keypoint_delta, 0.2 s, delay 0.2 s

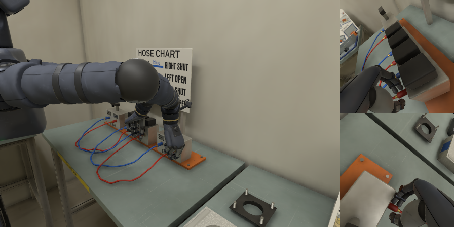R 3 397 710, -35 87 36, 55 50 -67, 17, tips 14 30 124, 24 62 125, 6 62 126, -10 43 57, -22 41 52. L -147 396 860, 7 100 -5, 75 -9 -65, 17, tips 14 -30 124, 24 -62 126, 7 -62 126, -10 -42 57, -22 -41 52. Base. Camera 465, 0 31 95, 100 -1 0

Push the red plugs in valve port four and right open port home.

R496502497502496508505501501t500500500i500502500m500502500r500497507l500498506 L499501497496501505502499498t501499500i500499500m500498500r500502507l500501506
